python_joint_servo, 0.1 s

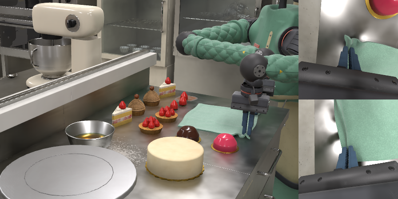R joints 88 -23 -87 84 56 -73 -120, 536 593 898, 39 47 -80, 77 -64 0, 4. L joints 123 85 -119 94 93 -93 -121, 655 747 895, 0 0 -100, 77 -64 1, 5. Torso joints 505. Camera 1343 1829 1402, -30 -90 -31, -95 30 3
right.servo_j([1.541, -0.397, -1.520, 1.463, 0.976, -1.273, -2.096])
right.gripper.move(0.004)
left.servo_j([2.143, 1.480, -2.082, 1.641, 1.620, -1.615, -2.117])
left.gripper.move(0.005)
torso.move(0.505)

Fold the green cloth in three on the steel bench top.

right.servo_j([1.538, -0.398, -1.522, 1.459, 0.980, -1.274, -2.099])
left.servo_j([2.140, 1.479, -2.086, 1.640, 1.618, -1.614, -2.118])
